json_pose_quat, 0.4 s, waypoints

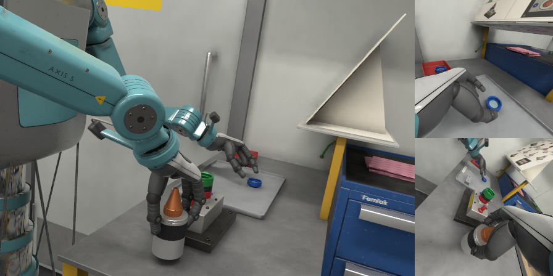R 505 -189 69, 0 0 -100, 50 87 0, 44, tips 15 16 124, 23 74 125, 6 74 125. L 575 255 39, 70 -31 -64, -40 -91 0, 34, tips 15 -13 124, 15 -81 126, 7 -44 74. Base. Camera 662 -709 347, -21 95 -23, 96 25 14
{"right": {"position": [0.505, -0.189, 0.069], "rotation": [0.001, 0.258, 0.966, -0.002], "gripper": 0.044, "thumb": [0.015, 0.016, 0.124], "index": [0.023, 0.074, 0.125], "middle": [0.006, 0.074, 0.125]}, "left": {"position": [0.575, 0.255, 0.039], "rotation": [0.087, 0.887, -0.187, 0.413], "gripper": 0.034, "thumb": [0.015, -0.013, 0.124], "index": [0.015, -0.081, 0.126], "middle": [0.007, -0.044, 0.074]}, "base": [0.000, 0.000, 0.000]}

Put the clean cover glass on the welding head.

{"right": {"position": [0.505, -0.188, 0.069], "gripper": 0.029, "thumb": [0.018, 0.052, 0.113], "index": [0.021, 0.054, 0.119], "middle": [0.006, 0.055, 0.118]}, "left": {"position": [0.594, 0.246, 0.018], "gripper": 0.035, "thumb": [0.015, -0.012, 0.124], "middle": [0.007, -0.044, 0.073]}}
